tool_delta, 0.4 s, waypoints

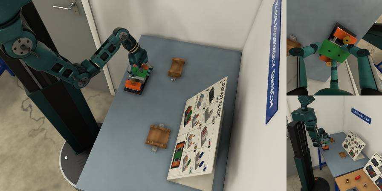R -86 1019 805, -1 100 0, -95 -1 33, 58, tips 0 -48 153, 28 16 154, -28 16 154. Base. Camera 1128, -5 84 54, 100 6 0

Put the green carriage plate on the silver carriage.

R484518528499500500485t500504500i483490494m516491494 B500500500
